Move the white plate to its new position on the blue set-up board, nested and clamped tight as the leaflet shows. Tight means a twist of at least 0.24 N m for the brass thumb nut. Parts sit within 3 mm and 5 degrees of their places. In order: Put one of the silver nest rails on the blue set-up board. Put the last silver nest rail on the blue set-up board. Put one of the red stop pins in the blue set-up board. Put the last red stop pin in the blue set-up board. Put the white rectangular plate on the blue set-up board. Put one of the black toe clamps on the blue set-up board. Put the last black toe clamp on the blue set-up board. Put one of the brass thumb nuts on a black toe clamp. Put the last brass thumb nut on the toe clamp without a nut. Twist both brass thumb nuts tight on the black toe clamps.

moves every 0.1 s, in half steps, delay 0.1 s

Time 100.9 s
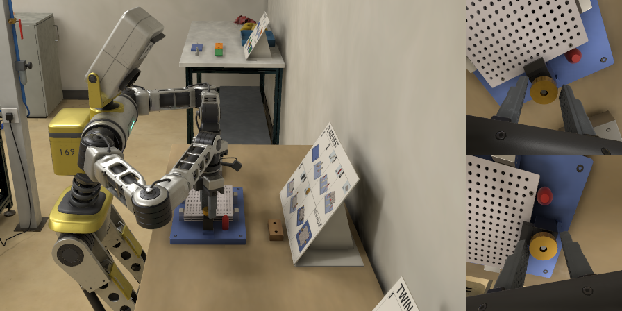C524 R489701599500600500555500417041e458661535 L488701660500600500417500556041e482655732

R500500500500400500500 L500500500500400500500
R500500500500398500500 L500500500500398500500
R500500500500398500500 L500500500500398500500
R500500500500398500500e500494500 L500500500501398502500
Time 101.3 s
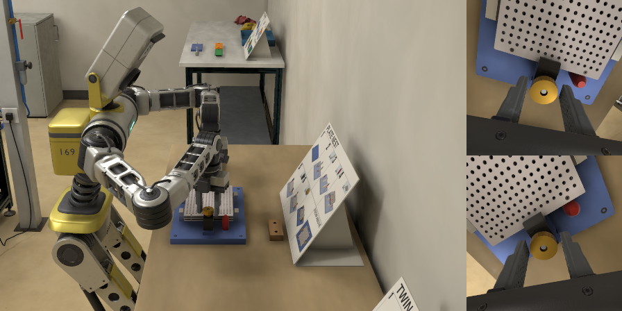C524 R489701599500600500598500479041e458661535 L488701660500600500402500482041e482655732

R500500500500398500500 L500500500501398502500
R500500500500400500500 L500500500502400499500
R500500500501400502500 L500500500502400499500
R500500500501398502500 L500500500500398500500
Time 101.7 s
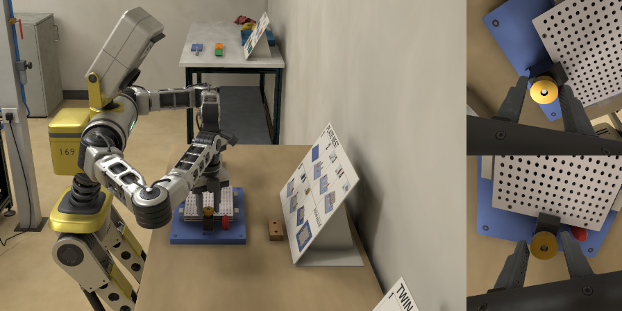C524 R489701599500600500584500554041e458661535 L488701660499600500443499418041e482655732

R500500500500398500500 L500500500500398500500
R500500500500398500500 L500500500500398500500
R500500500500398500500 L500500500500398500500
R500500500500400500500e500494500 L500500500501400502500e502492499
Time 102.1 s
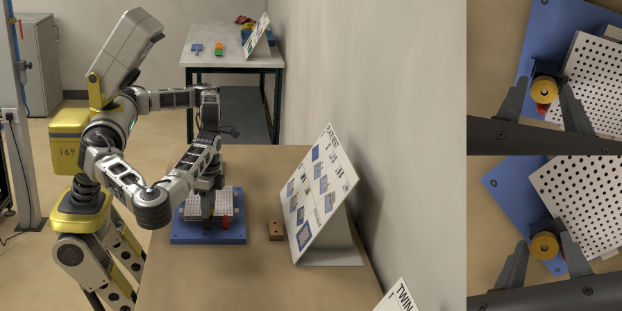C524 R489701599500600500522500598041e458661535 L488701660500600500517500401041e482655732

R500500500500400500500 L500500500501400502500
R500500500500400500500 L500500500502400499500
R500500500500424500500 L500500500502424499500
R500500500500456500500 L500500500500456500500
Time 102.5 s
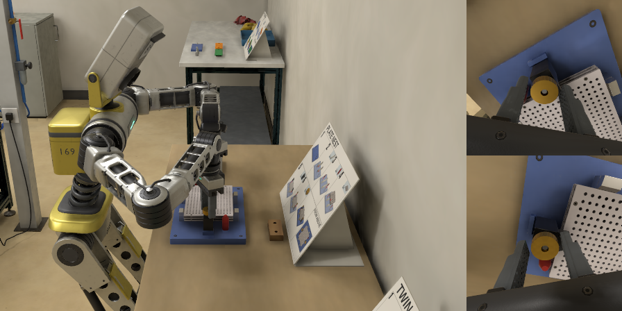C524 R489701599500600500448500586041e458661535 L488701660500600500581500441041e482653732

R500500500500480500500 L500500500500480500500
hold
hold
R500500500500500500460 L500500500500500500460
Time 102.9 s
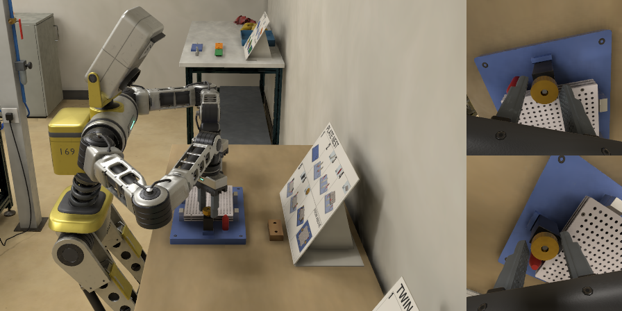C524 R489701599500600500431500573041e458661535 L488701660500600500591500459041e482653732

hold
hold
hold
R502500499500502500500 L500500500500502500500
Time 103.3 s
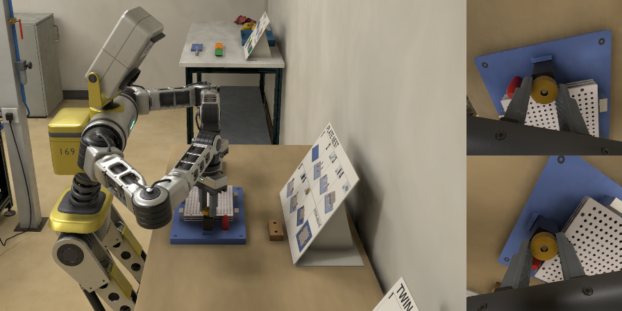C524 R488701599500600500431500573031e458661535 L488701660500600500591500459031e482653732

R502500499500522500500 L498500501498522501500
R502500499500550500500 L500500500498550501500
R502500499500576500500 L500500500500576500500
R502500499500594500500 L500500500500592500500
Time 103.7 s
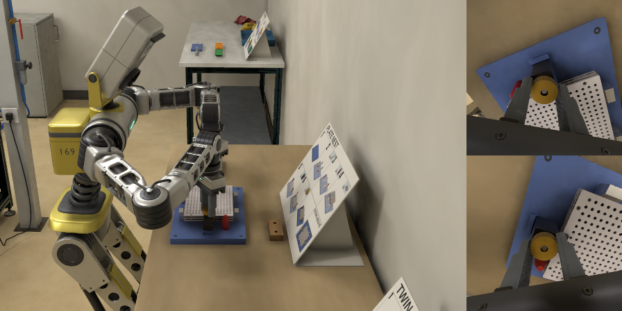C524 R488701599500600500452500588031e458661535 L488701660499600500577500437031e482654732

R502500499499602498500 L500500500500600500500
R502500499499602498500e499494498 L500500500500602500500
R502500499500602500500 L500500500500602500500
R501500497500604500500 L500500500498600501500
